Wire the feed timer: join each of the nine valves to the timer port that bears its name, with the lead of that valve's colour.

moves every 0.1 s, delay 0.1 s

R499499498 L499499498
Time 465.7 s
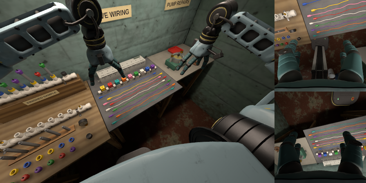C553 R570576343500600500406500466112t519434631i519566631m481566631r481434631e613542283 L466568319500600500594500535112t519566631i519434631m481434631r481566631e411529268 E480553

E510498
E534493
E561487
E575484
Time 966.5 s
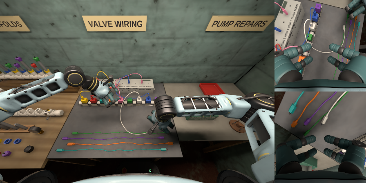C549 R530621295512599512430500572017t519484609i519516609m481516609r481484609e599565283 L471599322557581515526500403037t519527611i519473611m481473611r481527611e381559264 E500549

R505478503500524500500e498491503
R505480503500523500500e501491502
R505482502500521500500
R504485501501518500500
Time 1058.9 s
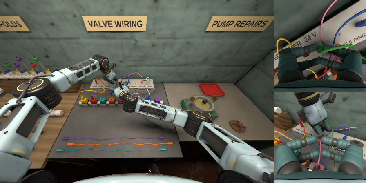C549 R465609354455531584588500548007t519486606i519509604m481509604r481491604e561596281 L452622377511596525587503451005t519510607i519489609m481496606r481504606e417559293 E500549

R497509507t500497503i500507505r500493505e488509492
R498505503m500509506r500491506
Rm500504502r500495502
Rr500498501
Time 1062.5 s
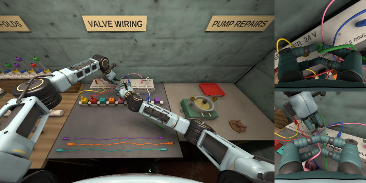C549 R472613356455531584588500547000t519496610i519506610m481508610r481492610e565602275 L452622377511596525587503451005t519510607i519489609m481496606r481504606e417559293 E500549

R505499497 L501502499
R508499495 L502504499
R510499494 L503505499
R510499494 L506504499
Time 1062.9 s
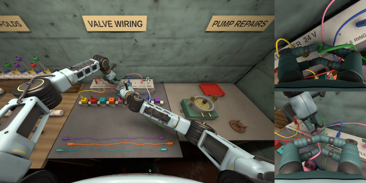C549 R474613355455531584588500547000t519496610i519506610m481508610r481492610e567602274 L452623377511596525587503451005t519510607i519489609m481496606r481504606e417560293 E500549

R508499495 L509502498
L512500498
R504499498 L513499498
L511499498
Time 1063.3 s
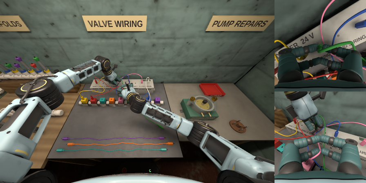C549 R476613354456531584588500547000t519496610i519506610m481508610r481491610e568603273 L455624377511596525587503451005t519510607i519489609m481496606r481504606e419560294 E500549

R502499499501499500500
L500499498
L494499498
L491498497
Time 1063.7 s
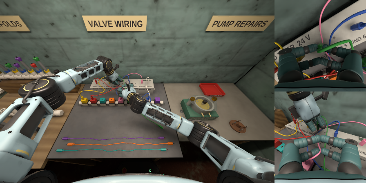C549 R476613354455530584588500547000t519496610i519506610m481508610r481491610e569603273 L457624377511596525587503451005t519510607i519489609m481496606r481504606e419560294 E500549

L492498497
L495499498
hold
hold
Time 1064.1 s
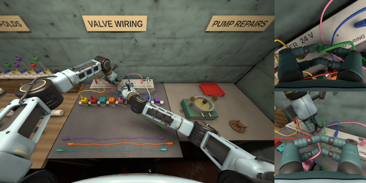C549 R476613354455530584588499547000t519496610i519506610m481508610r481491610e569603273 L454624377511596525587503451005t519510607i519489609m481496606r481504606e418560293 E500549

hold
hold
hold
L501498498
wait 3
L501499499501503501500
L501500499501505502500
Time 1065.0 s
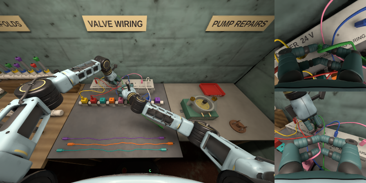C549 R476612354455530584588499547000t519496610i519506610m481508610r481492610e569603273 L454624377511596525587503451005t519510607i519489609m481496606r481504606e417560293 E500549

L501502499501507502500
L501504499501506502500
L501506499501505501500
L501508498501503501500
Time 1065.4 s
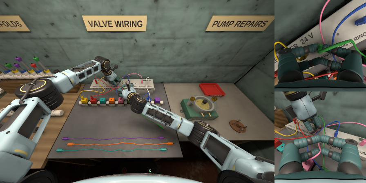C549 R476612354455530584588499547000t519496610i519506610m481508610r481492610e569603273 L454625377510596525583505445005t519510607i519489609m481496606r481504606e418561293 E500549

L501508498
L501508498
L501508498
hold
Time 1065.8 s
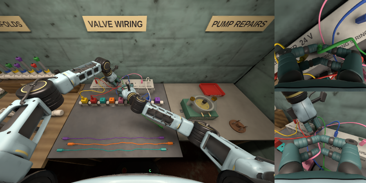C549 R476612354455530584588499547000t519496610i519506610m481508610r481492610e569603274 L454626378511596527582506444005t519510606i519489608m481496606r481504606e418561294 E500549

hold
hold
L501509499
L501512499
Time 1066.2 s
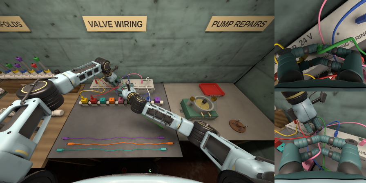C549 R476612355455530584588499547000t519496610i519506610m481508610r481492610e569603274 L454626378511596527582506444005t519510606i519488608m481496606r481504606e418561294 E500549

L501515498
L500518498
L500518499
Li500524475
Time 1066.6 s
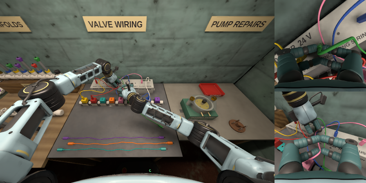C549 R476612355455530584588499547000t519496610i519506610m481508610r481492610e568603275 L454628378510596528583507444005t519510605i519488607m481496606r481504606e418563295 E500549

R501501501499500500500
hold
L500510499
L500506499
L500502499
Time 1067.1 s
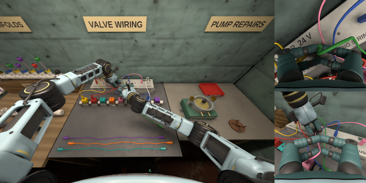C549 R476612355455530584588500547000t519496610i519506610m481508610r481492610e568603275 L454628378510596528583508444005t519509605i519488607m481496606r481504606e418563295 E500549

L500499499
L500499499
L500499499
hold
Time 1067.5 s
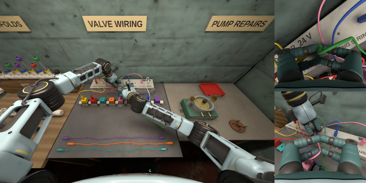C549 R476612354455531584588500547000t519496610i519506610m481508610r481492610e569603274 L454627377510596526583507444005t519510606i519488607m481496606r481504606e418562293 E500549

hold
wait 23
Lr500480478
Rt500501497i500496495m500494495r500506495 Lt500490493i500519483m500514486r500486486
Rt500492499i500505498m500504498r500497498 Lt500500499i500506495m500499497r500501497
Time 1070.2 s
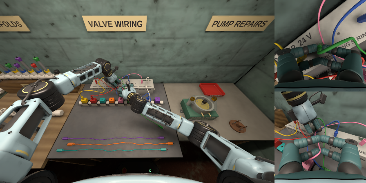C549 R476613354455531584588500547000t519495610i519506610m481508610r481491610e569603273 L454627377510596526583507444006t519510606i519488608m481496606r481505606e418562293 E500549

Rt500486500i500512499m500510499r500490499 Lt500508503i500494501m500487502r500513502
Rt500487500i500512500m500511499r500489499 Lt500509503i500493501m500485503r500514503
Rt500492500m500509500r500489499 L501500499t500509503i500492501m500484503
R500499499i500505500m500504500r500492500 Lt500504501i500495501m500487503
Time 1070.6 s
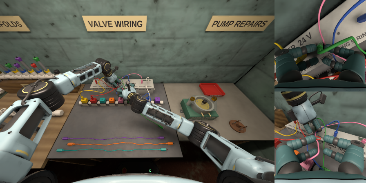C549 R476612354455531584588500547019t519482609i519517609m481518609r481482609e569603274 L454627377510596526583507444020t519519609i519482608m481484608r481516608e417562293 E500549

Rr500495500 Li500498501m500490503
Rr500497500 Lt500499500m500492502
Rr500499500 Li500501500m500493502
Lm500494503
Rr500501500 Lm500496503
Rr500502500
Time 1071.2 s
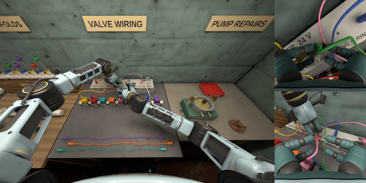C549 R476612354455531584588500547022t519481609i519519609m481519609r481478609e568603274 L454627377510596526583507444022t519519609i519481609m481478608r481519609e417562294 E500549

R498499500 L499498501m500497503
R495498499r500502500 L499496500m500497503
R491494498r500502500 L499491498m500498503e497494499
R489489496r500502500 L498484495e492489498
R489482492e493495507 L496475489m500499502
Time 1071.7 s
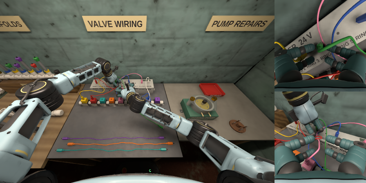C549 R474611354455531584588500547022t519481609i519519609m481519609r481480609e567603274 L454625376510596526583507444022t519519609i519481609m481477611r481519609e416560293 E500549

R491475486e495494508 L494467482m500501500
R497471480498499498500 L492458477m500503498
R505472477495499496500 L492451475m500504498
R515477475491498492500 L492446476m500503498
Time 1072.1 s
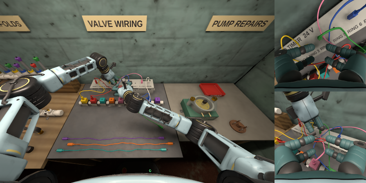C549 R472603349455533583588499548022t519481609i519519609m481519609r481481609e567601276 L452613370510596526582507444022t519519609i519481609m481479610r481519609e408554290 E500549

R523483474487497489500 L493444476
R529489473484496486500 L497449474500503498500
R532492472482495485500e519481512 L502459470501507497500
R534493472481495483500 L509474464502512494500
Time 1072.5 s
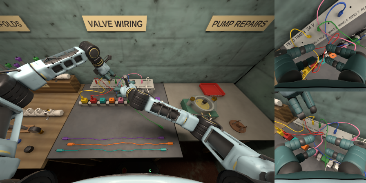C549 R480599340458551575586496551022t519481609i519519609m481519609r481481609e572597279 L450597363512596527581506442022t519519609i519481609m481481609r481519609e400549285 E500549

R534494472480495483500 L515487460503517493500
R534494473480495483500e506488508 L520498456504520491500e474504477
R534495473480495483500e508482511 L521503454504522490500
R534494473480495483500 L523506453504523489500
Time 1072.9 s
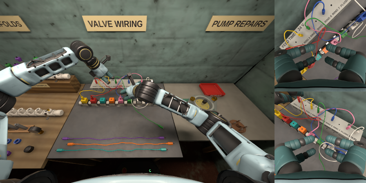C549 R491598332465572560582492557022t519481609i519519609m481519609r481481609e576592282 L455594350526593527568503427022t519519609i519481609m481481609r481519609e391549277 E500549

R534495473480495483500 L523507453504523489500
R534495473479495483500e506481511 L524507453504523489500
R534497474480495483500e510475512 L524507454504523489500
R535502474480495483500e515470511 L523507455504522490500
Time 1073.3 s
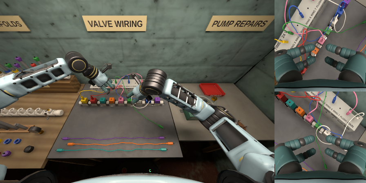C549 R501597323477588541576490564022t519481609i519519609m481519609r481481609e579585286 L463597335542588523548500412022t519519609i519481609m481481609r481519609e385552269 E500549

R535509475480496483500e519469509 L522506458504521490500
R535518475479496483500e519470506 L518505466503517492500
R535525475479496483500e520473503 L514504474502513494500
R535530476480496483500e519476501 L508502484501508496500
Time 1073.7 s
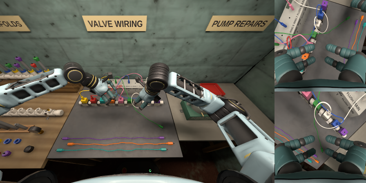C549 R512602314493598520571491570022t519481609i519519609m481519609r481481609e586576288 L469598324554582517530500405022t519519609i519481609m481481609r481519609e381555265 E500549

R535532476480496483500e517478500
R535533476480496483500e514479500
R535534475480496484500e511481500
R535534475480496484500e508482501 L501500499
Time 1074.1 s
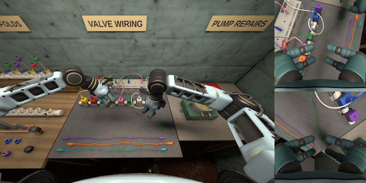C549 R524613306511599499566494575022t519481609i519519609m481519609r481481609e591569287 L470599322556581516526500404022t519519609i519481609m481481609r481519609e381555264 E500549

R534534476480496484500e504484502
R532535477482496485500e500487503
R528536480484496486500e498489504
R521537485488497490500e494497504
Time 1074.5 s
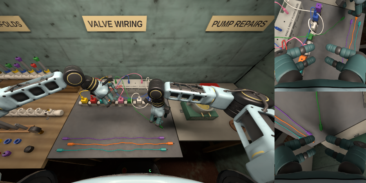C549 R534624299528594480561499579022t519481609i519519609m481519609r481481609e592565288 L470599322556581516526500404022t519519609i519481609m481481609r481519609e381555264 E500549

R514536489492498493500
R508532494
R504525496
R502515498
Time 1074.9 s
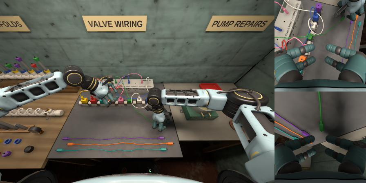C549 R538635296535590473560500580022t519481609i519519609m481519609r481481609e590567289 L470599322556581515526500404022t519519609i519481609m481481609r481519609e381555264 E500549

R501507498500500500500
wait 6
L500500499
hold
hold
R500505502500499500500t500501499i500497499m500498499r500502499
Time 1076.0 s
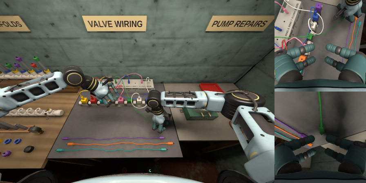C549 R538637296535590473560501580022t519481609i519519609m481519609r481481609e590568288 L470599322556581515526500404022t519519609i519481609m481481609r481519609e381555264 E500549

R499510504500498500500t500506497i500491495m500491495r500509495
R497517505501497500500t500502499i500496498m500496498r500504498
R497521505501496500500t500507496i500490494m500490494r500510494
R498521504t500499502i500502503m500502503r500498503
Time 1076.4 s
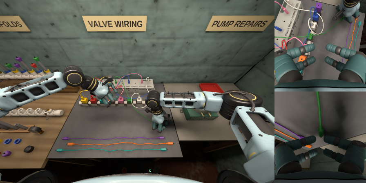C549 R538640297536590474558500581013t519484607i519514606m481514606r481486606e588569289 L470599322556581515526500404022t519519609i519481609m481481609r481519609e381555264 E500549

R499518502i500503503m500503503r500497503
R500513500
R500509499r500497502
hold
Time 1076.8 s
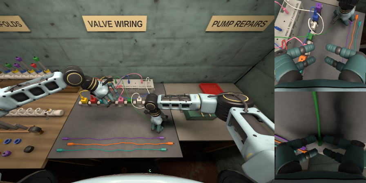C549 R537646298536590475557500583015t519484608i519515608m481515609r481485608e586572289 L470599322556581516526500404022t519519609i519481609m481481609r481519609e381555264 E500549

hold
hold
Rt500503502i500497502m500495500r500505500
L501500500
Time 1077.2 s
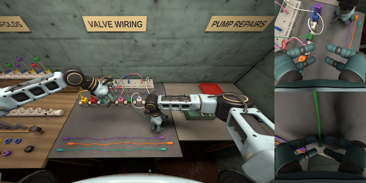C549 R537646299535590476556500583014t519485608i519515608m481515609r481485609e586572289 L470599322556581516526500404022t519519609i519481609m481481609r481519609e381555264 E500549

Rt500504501i500496501
Rt500504501i500496501m500495500r500505500
Rt500504501i500496501m500495500r500505500
R502504499m500495500r500505500
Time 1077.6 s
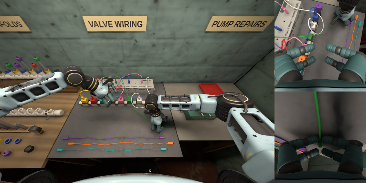C549 R537646299535590476556500583003t518491607i519510607m481509609r481491609e586572289 L470599322556581516526500404022t519519609i519481609m481481609r481519609e381555264 E500549

Rt500498502i500501502m500495500r500505500
Rt500505497i500491495m500490493r500510493
Rt500512491i500482485m500482482r500518482
Rt500516485i500477475m500478471r500522471
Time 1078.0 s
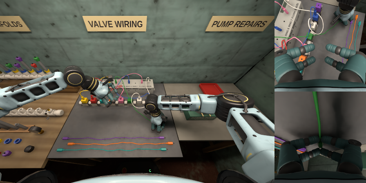C549 R537646299535590476556500583000t518492606i519507606m481505608r481495608e586572289 L470599322556581516526500404022t519519609i519481609m481481609r481519609e381555264 E500549

Rt500514488i500480480m500480476r500521476
hold
Ri500479479m500480478
Rt500514488i500479478m500480477r500521476
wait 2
R501500499 L501499500501500499500t500508503i500492503m500492503r500509503
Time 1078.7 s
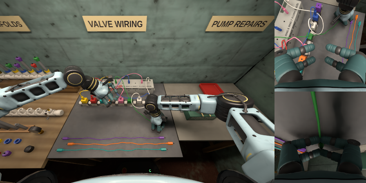C549 R537646299536590476556500583000t518494606i519507606m481504607r481495607e586572289 L470599322556581516526500404022t519519609i519481609m481481609r481519609e381555264 E500549

R501496499 L500498500501500497500
R501487499500500500500 L500497500501500495500t500507502m500493502
R500478500i500480479m500480478r500520477 L499496499502501493500i500496501
R497471501501499503500t500512490i500482483m500482482r500518482e507486501 L499495499503501491500r500501500
